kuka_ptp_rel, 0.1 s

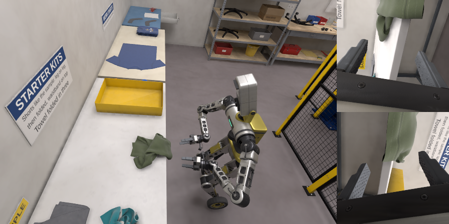R joints 34 31 -95 115 -53 -80 -17, 412 -39 805, 98 16 -10, 3 40 91, 82. L joints 42 62 -93 131 -46 -62 14, 425 168 840, 96 -22 -19, -18 4 -98, 80. Torso joints 346. Base. Camera 687 883 2010, -10 -72 -68, -99 4 11

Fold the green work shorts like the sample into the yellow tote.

R: PTP_REL {A1 -0.31, A2 0.44, A3 0.51, A4 0.28, A5 -0.22, A6 0.42, A7 2.51}
R: GRIP(78.3)
L: PTP_REL {A1 -0.32, A2 -0.01, A3 -0.19, A4 -0.04, A5 -0.70, A6 -0.22, A7 0.19}
SET_torso({t1 -1.1})
